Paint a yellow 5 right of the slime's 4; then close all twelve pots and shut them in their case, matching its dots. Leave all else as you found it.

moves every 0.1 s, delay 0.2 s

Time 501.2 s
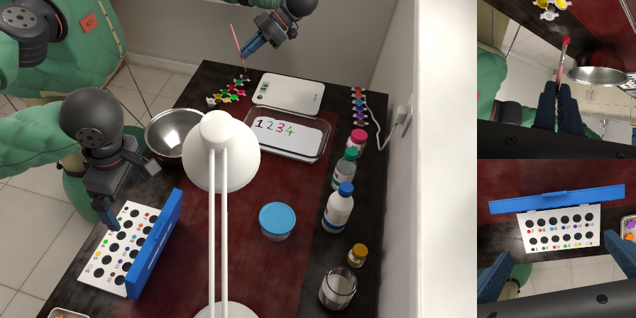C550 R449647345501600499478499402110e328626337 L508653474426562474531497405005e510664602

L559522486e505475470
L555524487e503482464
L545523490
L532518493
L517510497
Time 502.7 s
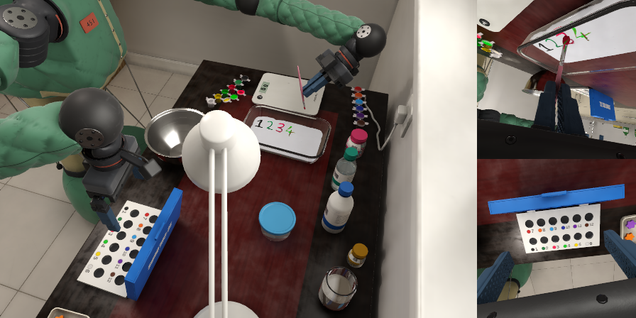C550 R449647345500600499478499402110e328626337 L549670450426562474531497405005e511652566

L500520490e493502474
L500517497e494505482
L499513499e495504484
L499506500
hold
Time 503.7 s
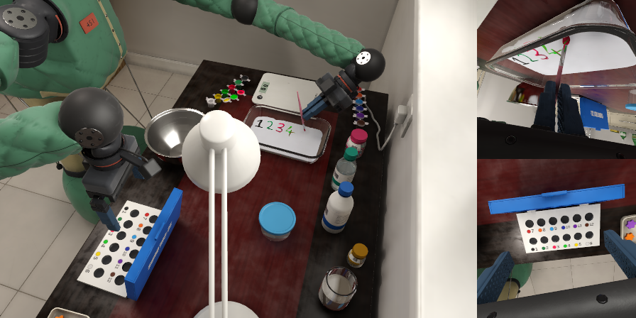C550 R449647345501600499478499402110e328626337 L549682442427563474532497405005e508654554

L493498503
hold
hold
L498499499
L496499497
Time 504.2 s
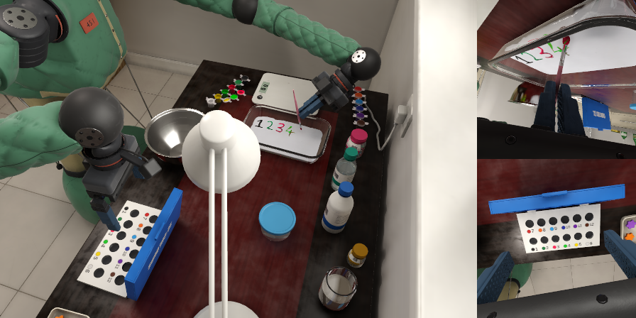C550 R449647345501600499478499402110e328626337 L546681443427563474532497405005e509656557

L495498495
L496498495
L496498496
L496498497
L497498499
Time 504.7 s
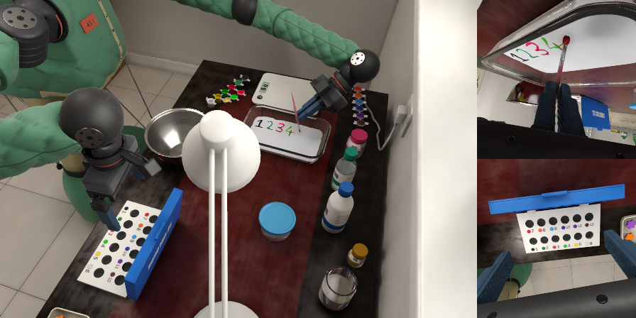C550 R449647345501600499478499402110e328626337 L545681440427563474532497405005e508656556

hold
L502499502
L505499502
L506499500
L505499498
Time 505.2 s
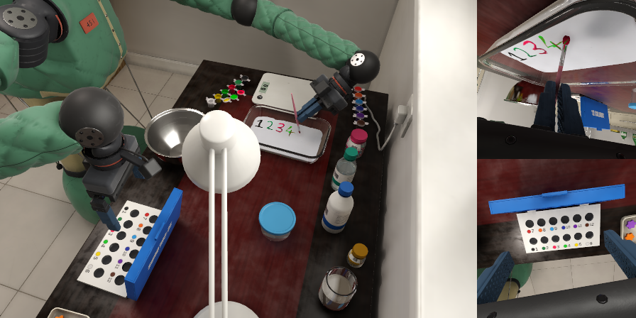C550 R449647345501600499478499402110e328626337 L545682439427563474532497405005e508656555

L503498497
L502498497
L501498496
L500499494
L497499494
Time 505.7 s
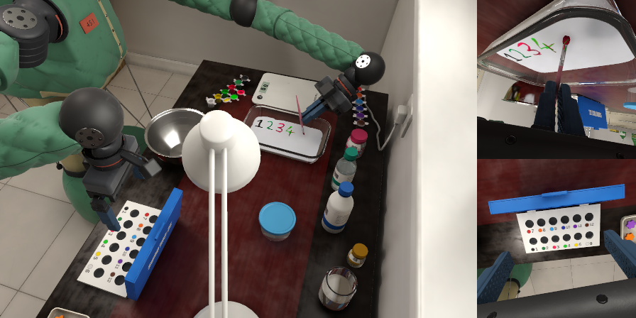C550 R449647345501600499478499402110e328626337 L548681437427563474532497405005e507654550

L495499494
L494499497
L493499498
L492498499
L491498500
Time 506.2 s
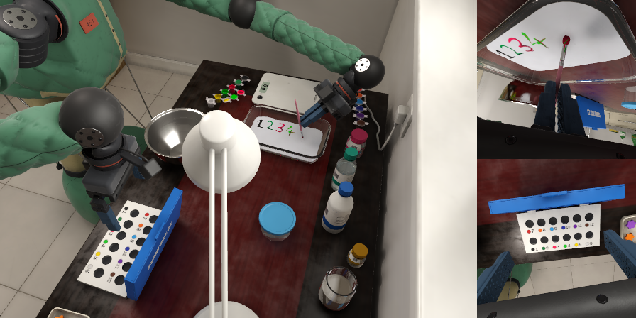C550 R449647345501600499478499402110e328626337 L546682434427563474532497405005e506654547

L492498503
L493498505
L494499506
L495499507e500499499
Le499498494
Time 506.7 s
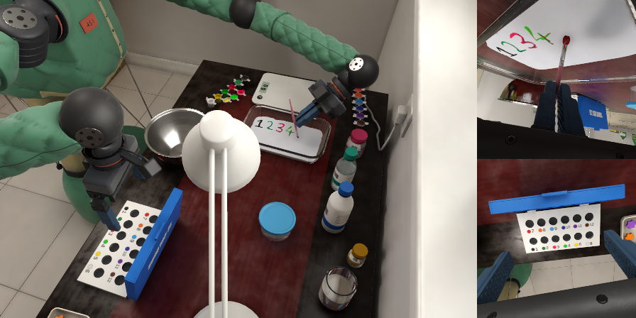C550 R449647345501600499478499402110e328626337 L543682434427563474532497405005e507656550

hold
hold
hold
L499491502
L499482502
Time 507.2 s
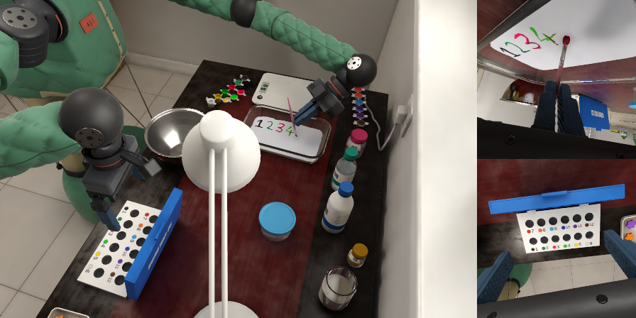C550 R449647345501600499478499402110e328626337 L542682436427563474532497405005e507656553

L498469501500500498500
L496459498501500496500
L491454491504500489500e501463487
L485457482507500480500
L481469473509500471500
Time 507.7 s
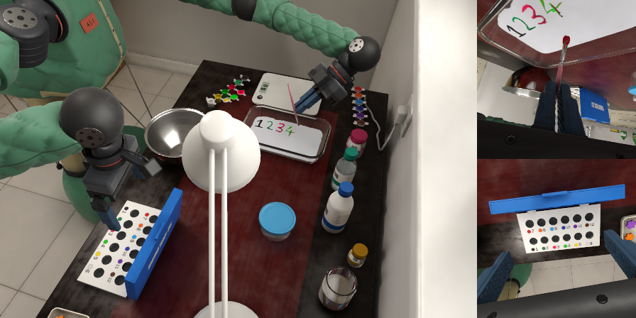C550 R449647345501600499478499402110e328626337 L541668435430567475532497405005e508651553

L478487468510500466500
L478503466511500464500
L479515466511500463500e486466463
L480526468511500464500e483474459
L481534470511500466500e479483456
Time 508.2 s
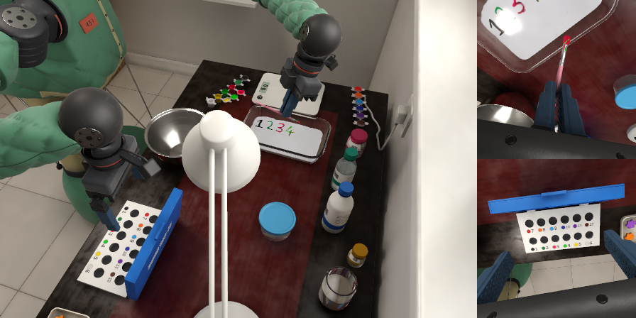C550 R448647345501600499478499402110e328626337 L530660418479597491530498405005e507627545

L482544473509500470500e478495455
L485548478507500475500e479508457
L488549484505500482500e482517464
L491546491503500489500e486521473
L495537497e491521483
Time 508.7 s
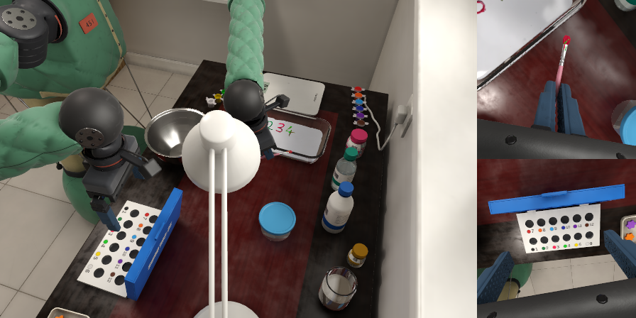C550 R449647345501600499478499402110e329626337 L521683402534593510529499404005e498618526

L497527500e495522490
L499516502e496516491
Re503501499 L499508502e496511492
L499503501
hold
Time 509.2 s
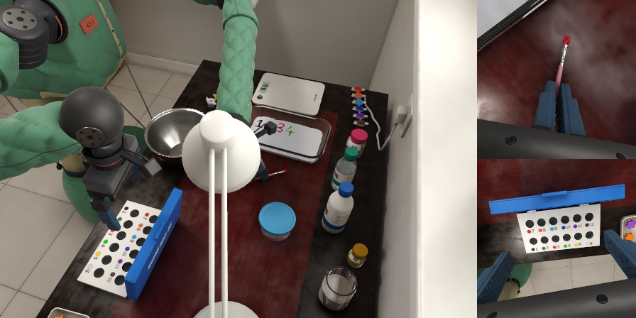C550 R449647346501600499478499402110e329627337 L520700401540591511529499404005e495625520

hold
hold
L499498501500500499514
L499498501500500499507
hold
hold
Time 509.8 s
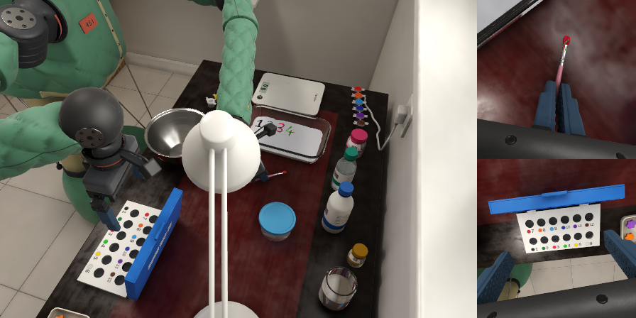C550 R449647345501600499478499402110e329626337 L520700401540591511529499404005e495626520

L500498502500500500512
hold
L499498501
hold
L498495501500500500509
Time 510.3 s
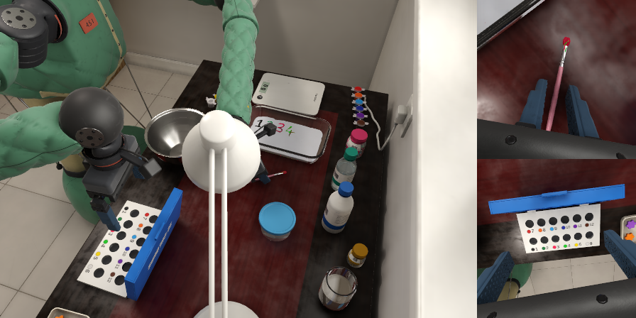C550 R449647345501600499478499402110e329626337 L520700401541591511529499404024e496626520

L495480501
L491462504499500501500
L488455519497497503500e507480514
L486459537496494504509e516483533
L483469552495492506500e522492547
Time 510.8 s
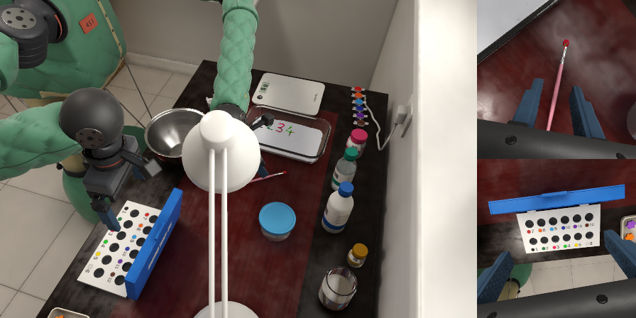C550 R449647345501600499478499402110e329626337 L517690402539591510530498405033e496622521

L480478562494491508506e524498556
L480488566494490509500e523505561
L481493564495489509505e519511559
L479496565496489509500e516514560
L477497564496489509506e512513559
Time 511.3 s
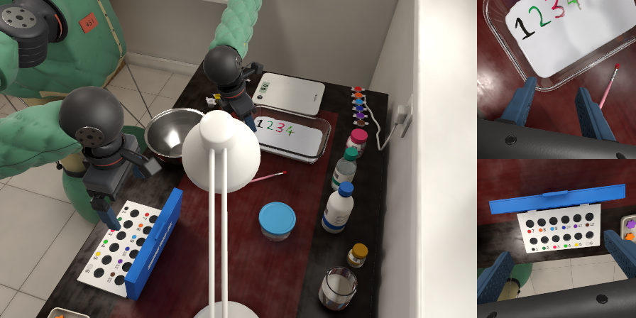C550 R449647346501600499478499402110e329626337 L508677432527596505545492411053e508615551

L478497564496489509500e509513560
L479498564496489509500e506515561
L478500562496489510500e502517558
Re505503499 L478501561497489510500e499517558
L483500550498491508500
